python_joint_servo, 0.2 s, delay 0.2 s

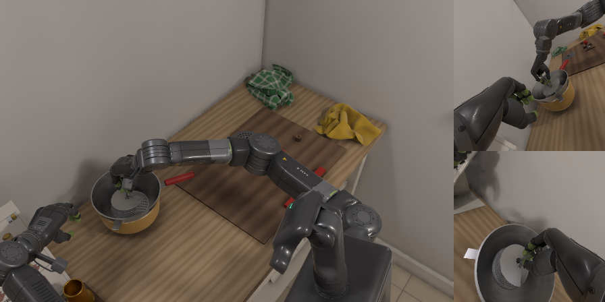R joints 108 18 -76 68 -122 75 -133, 721 -69 141, 8 2 -100, 100 5 9, 3, tips 15 36 124, 23 54 125, 6 53 126, -10 43 56, -22 41 51. L joints 109 26 -69 38 131 -75 -62, 708 136 216, 13 -45 -88, -25 85 -47, 22, tips 15 -28 124, 21 -65 126, 4 -65 125, -12 -66 122, -28 -68 109. Torso joints 135. Base. Camera 60 468 1125, 35 -60 -72, -86 -51 0
right.servo_j([1.889, 0.311, -1.326, 1.179, -2.124, 1.317, -2.321])
right.gripper.move(0.003)
right.move_thumb(0.015, 0.036, 0.124)
right.move_index(0.023, 0.054, 0.125)
right.move_middle(0.006, 0.053, 0.126)
right.move_ring(-0.010, 0.043, 0.056)
right.move_little(-0.022, 0.041, 0.051)
left.servo_j([1.907, 0.455, -1.210, 0.668, 2.289, -1.308, -1.077])
left.gripper.move(0.022)
left.move_thumb(0.015, -0.028, 0.124)
left.move_index(0.021, -0.065, 0.126)
left.move_middle(0.004, -0.065, 0.125)
left.move_ring(-0.012, -0.066, 0.122)
left.move_little(-0.028, -0.068, 0.109)
torso.move(0.135)
base.move(0.000, 0.000, 0.000)

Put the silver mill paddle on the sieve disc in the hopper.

right.servo_j([1.880, 0.307, -1.330, 1.168, -2.129, 1.305, -2.324])
right.gripper.move(0.000)
right.move_thumb(0.013, 0.047, 0.120)
right.move_index(0.022, 0.049, 0.124)
right.move_middle(0.005, 0.045, 0.121)
right.move_little(-0.021, 0.041, 0.051)
left.move_index(0.021, -0.066, 0.125)
